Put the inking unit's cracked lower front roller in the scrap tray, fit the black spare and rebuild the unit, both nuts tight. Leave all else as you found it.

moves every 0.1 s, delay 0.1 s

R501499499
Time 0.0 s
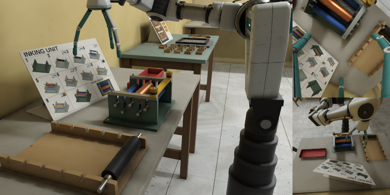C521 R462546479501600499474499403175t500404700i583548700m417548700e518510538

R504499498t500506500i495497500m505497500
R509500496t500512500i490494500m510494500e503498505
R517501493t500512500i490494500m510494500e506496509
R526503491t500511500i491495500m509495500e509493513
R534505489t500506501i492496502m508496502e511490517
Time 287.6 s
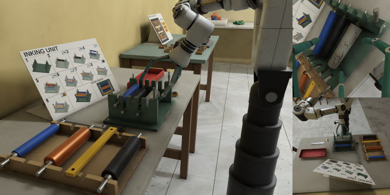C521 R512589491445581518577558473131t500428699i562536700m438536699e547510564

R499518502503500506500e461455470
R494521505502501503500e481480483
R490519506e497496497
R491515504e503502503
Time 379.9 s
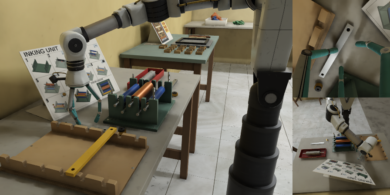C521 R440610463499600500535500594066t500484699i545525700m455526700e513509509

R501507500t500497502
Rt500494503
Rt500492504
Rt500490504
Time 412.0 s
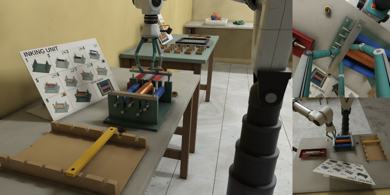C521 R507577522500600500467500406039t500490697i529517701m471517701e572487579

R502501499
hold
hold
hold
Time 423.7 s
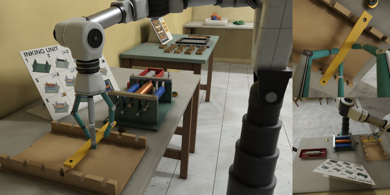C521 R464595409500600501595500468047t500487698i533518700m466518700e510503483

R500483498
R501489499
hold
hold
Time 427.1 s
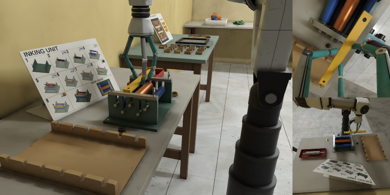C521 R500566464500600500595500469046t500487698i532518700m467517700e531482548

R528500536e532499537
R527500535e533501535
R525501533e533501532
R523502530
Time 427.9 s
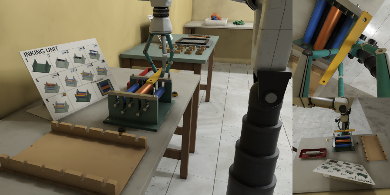C521 R516568487500600500595500469046t500487698i532518700m467517700e552483568

R506508507
R504506504
R502503502
hold
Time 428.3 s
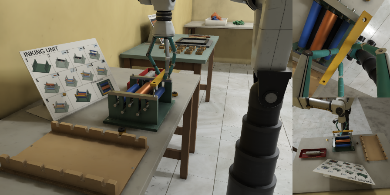C521 R518572490501600501595500469046t500487698i532518700m467517700e554485569

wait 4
R500498498
hold
hold
R501498498
hold
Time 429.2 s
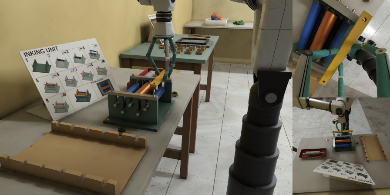C521 R518572490501600501595500469046t500487698i532518700m467517700e554485569

hold
R500501499
R500504500
hold
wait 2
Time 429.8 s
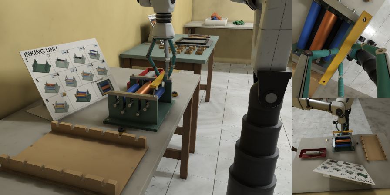C521 R518573490501600501595500469046t500487698i532518700m467517700e554486569

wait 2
R501500499
R501501498
R501502498
R501503499
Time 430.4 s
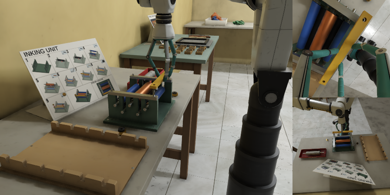C521 R518574490501600501595500469046t500487698i532518700m467517700e554486569

R501504499
R501505499
R500506499
R500505499
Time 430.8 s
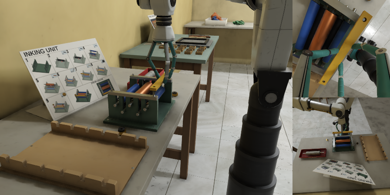C521 R518576490501600501595500469046t500487698i532518700m467517700e553487569

R500503499
hold
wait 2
R501501498
R501503498
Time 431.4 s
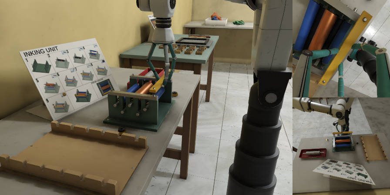C521 R518577490501600501595500469046t500487698i532518700m467517700e553488569

R500505498
R500506498
R501507498
R502507498
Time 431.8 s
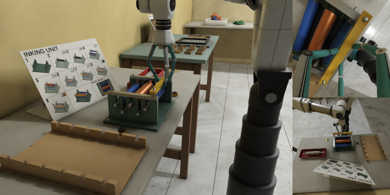C521 R518579490501600501595500469046t500487698i532518700m467517700e553489569

R502505498
R501503498
hold
R500500498
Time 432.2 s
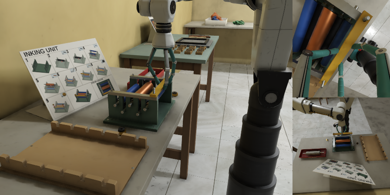C521 R518582490501600501595499469046t500487698i532518700m467517700e552490569

hold
hold
Rt500491500i513508500m487508500
Rt500493499i515508501m485508501
Rt500494498i516509501m484509501
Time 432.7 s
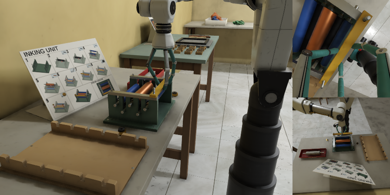C521 R518582490501600501595500469063t500481698i541523700m458522700e552490569

R501499499t500493500i508505500m493505500
Rt500495502i498500499m502500499
Rt500497503i495498499m505499499
Rm505498499
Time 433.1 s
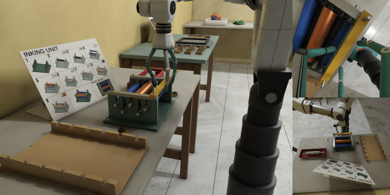C521 R518582490501600501595500469074t500475699i545526700m454525700e552490569

hold
Ri499499500
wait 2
R500495499i499500500
R500490498
R500483499e505490502
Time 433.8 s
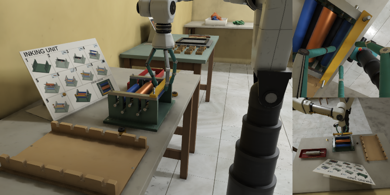C521 R518581490501600501595500469070t500475700i543525700m457524699e553490569

R501479499
R501483499
hold
hold
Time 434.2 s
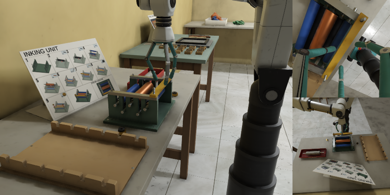C521 R518575490501600501595500469070t500475700i543525700m457524699e553486569

hold
hold
R496497494t500498500i498498500m503499500
R489494489500502500500i493496500m507496500
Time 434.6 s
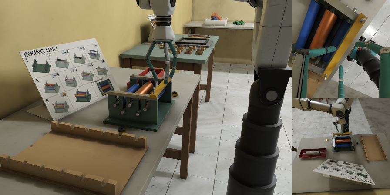C521 R518575490501600501595500469069t500475700i542525700m457524699e553486569

R481490482500503500500i490494500m511494500
R476488477500505500500i490494500m510494500
R471487471500506500500i489494500m510494500
R468488467500507500500i489494500m510494500
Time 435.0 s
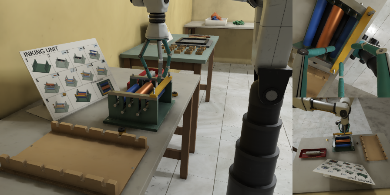C521 R509571483501600500593499464052t500474700i531518700m470517700e544485562

R467492463500508501500t500505499i495497499m504498499
R468498460500508501500t500501500m501500500
R468502459500508501500i498499500m501500500
R467503459500508501500t500497500m503498500
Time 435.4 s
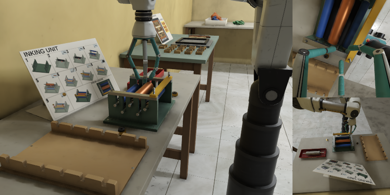C521 R497570469501600501589499455043t500475699i525514699m474515699e532485549

R468505460500508501500m503498500
R472509461500508501500
R477519464500509501500
R481528469500509501500
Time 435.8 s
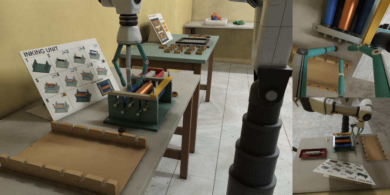C521 R485575454501600501583500444040t500474699i523513700m477513699e522488535

R484536474499509501500e486519474
R486540478499508501500
R491544485
R496545492
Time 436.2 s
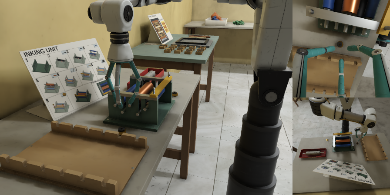C521 R480590447501600500578499438040t500474699i523513700m477513699e517495526

R499541497
R500534499
R500523500
R501514499
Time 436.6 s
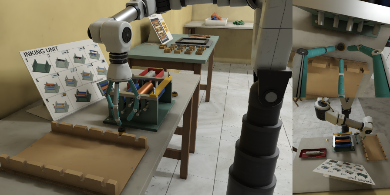C521 R480602447501600500578499438040t500474699i523513700m477513699e517503524

R501506499
R501502499
hold
hold
R500501500
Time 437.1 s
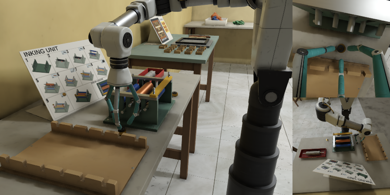C521 R480603447500600500578500438040t500474699i523513700m477513699e517504524

R499504501
R499507502
R499508502
R500509501
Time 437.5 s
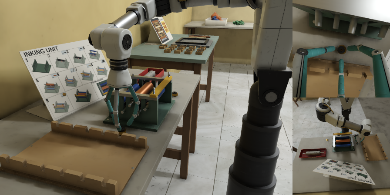C521 R479606448500600500578500438040t500474699i523513700m477513699e517505524

R501509500
R502506499
R502503499
hold
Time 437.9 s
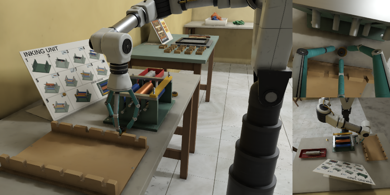C521 R479608448500600500578500438040t500474699i523513700m477513699e517507524

R501500499
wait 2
Rt500504500i495497500m504498500
hold
Rt500504500m504498500
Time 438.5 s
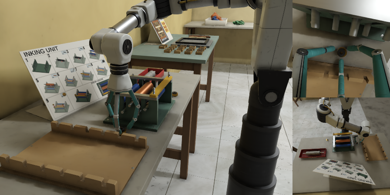C521 R480609448500600500578500438035t500476699i520512700m479512699e517507524

Rt500504500i495497500m504498500
Rt500504500m504498500
Rt500504500i495497500m504498500
Rt500504500i495497500m504498500
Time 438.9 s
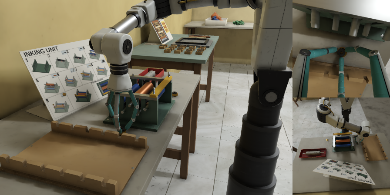C521 R480609448500600500578500438024t500481699i514508700m484510699e517507524

Rt500504500i495497500m504498500
Rt500499500i498499499m500499500
Rt500503499i493496497m505496498
Rt500508497i488493495m511493496
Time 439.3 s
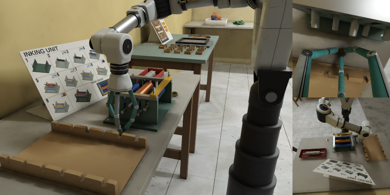C521 R480608448500600500578500438021t500482699i513507700m485509700e517507524

Rt500510497i488493495m513494495
hold
Rt500507498i487494495m513494495
Rt500506498i486495495
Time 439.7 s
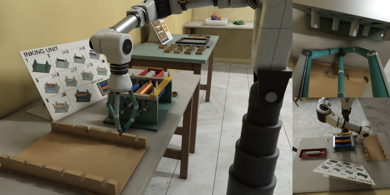C521 R480609448500600500578500438017t500485698i513506699m486508699e517507524

hold
hold
hold
R501498499
R501496500t500505499i486496495m513494495
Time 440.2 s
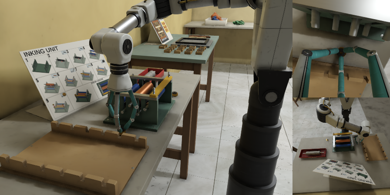C521 R480608448500600500578500438017t500486698i513506699m486508699e517507524

R501494500i489495496m511495496
R500492500t500501500i492497497m508497498
R500490499
R500490499t500503500i494498499m505497499
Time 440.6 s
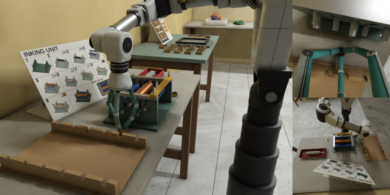C521 R479606449500600500578500438005t500489697i505503697m492504697e517506525

Rt500504499i495498499m504497499
Rt500497502i504503503m497502503
Rt500500502i501501503m500501503
hold
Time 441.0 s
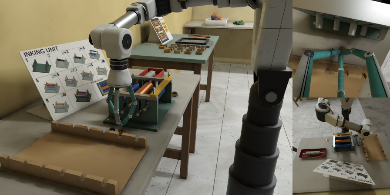C521 R479605449500600500578500438005t500489698i505503698m492504699e517505525

Rt500504500i497498500m504498500
Rt500505500i496498500m505497500
hold
R501499499t500504501
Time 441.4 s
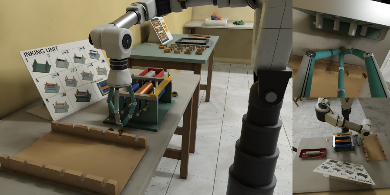C521 R479605449500600500578500438000t500493700i505503700m494503701e517505525

Rt500503499i495498498m505497498
Rt500507497i489494495m511494495
Rt500512495i485491493m516491493
Rt500511496
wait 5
R499499498501496500500
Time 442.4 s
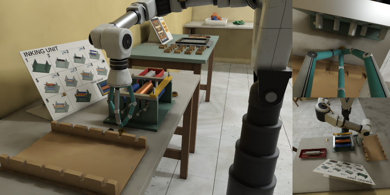C521 R479605449500600500578500438000t500495699i504502700m496502700e517505525

R497499496501491500500
R496499495500485500500
R495499494500481500500
R495499493500479500500
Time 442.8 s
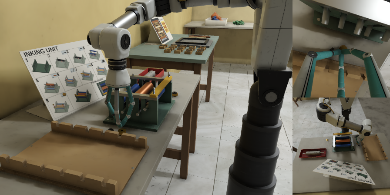C521 R478605448501600500587500451000t500495699i504502700m496502700e516505523

R494498493500478500500
R495498493500478500500
R496498493500478500500
R496499493500478500500
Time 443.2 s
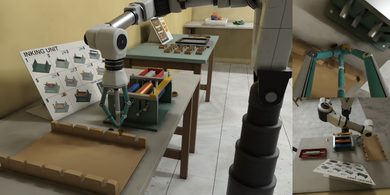C521 R476604445501600500597499476000t500495699i504502700m496502700e516505520

R496499492500478500500
R496499493500478500500
R495500493500478500500
R495503494500481501500
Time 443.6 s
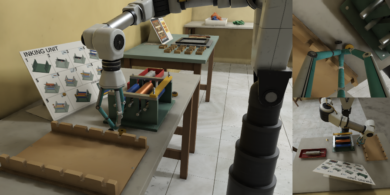C521 R474604443501600501600499504000t500495699i504502700m496502700e515506518

R496507494500485501500
R497508496500491500500
R498506498500495500500
R499502500
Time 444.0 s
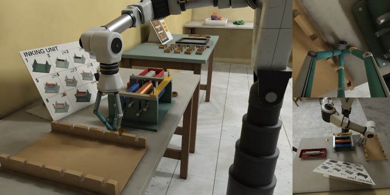C521 R473607442501600501598499518000t500495699i504502700m496502700e514508516

R499500501
R499499502
R498499503
R498499504
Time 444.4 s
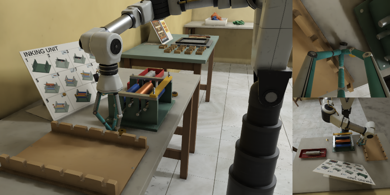C521 R472607443500600501598500519000t500495699i504502700m496502700e515508516

R498500504
R498500505
R498500504
R498499503
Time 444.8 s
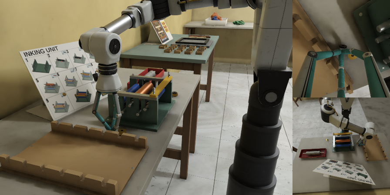C521 R471608445500600500598500519000t500495699i504502700m496502700e515508518

hold
hold
hold
R501496499
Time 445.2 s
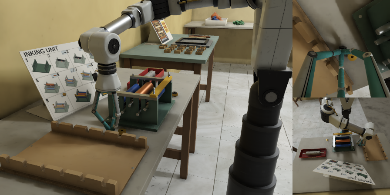C521 R470608445500600500598500519000t500495699i504502700m496502700e515508518

R501491499
R500485498
R500481497
R500479498
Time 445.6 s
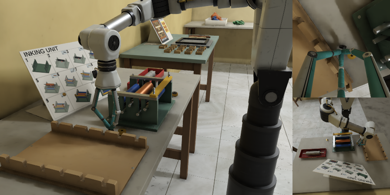C521 R470603445500600500598500519000t500495699i504502700m496502700e515505518

R500478499
R500479500
R500481499
R501488499
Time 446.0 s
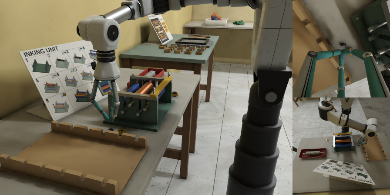C521 R470596445500600500598500519000t500495699i504502700m496502700e515502519

hold
hold
hold
R499495498
R499491497
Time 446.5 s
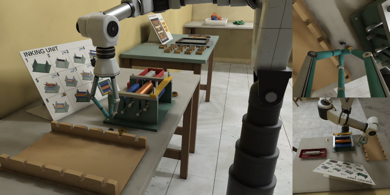C521 R470595445500600500598500519000t500495699i504502700m496502700e515501519

R498486495
R498483494
R498481492
R499480491
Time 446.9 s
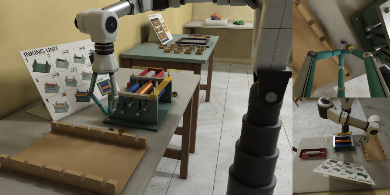C521 R469590444500600501598500519000t500495699i504502700m496502700e514498518

R499482491500499500500
R499485493
R500491496
hold
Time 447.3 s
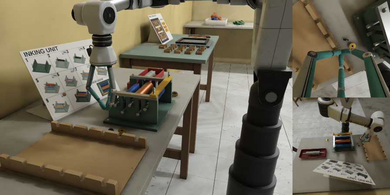C521 R468584441500600500598500520000t500495699i504502700m496502700e514496516

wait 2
Rt500505498i490494496m510494496
Rt500483504i512507504m488507504
Rt500448507i543525507m457525507
Rt500430504i560535505m444533505
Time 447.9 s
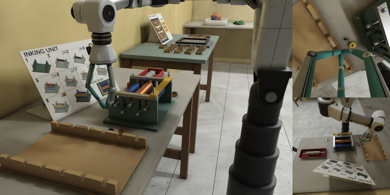C521 R468584441500600500598500520011t500485702i509505702m491505702e514495516

Rt500441498i563537495m439535496
Rt500463494i541524492m458524492
Rt500479495
hold
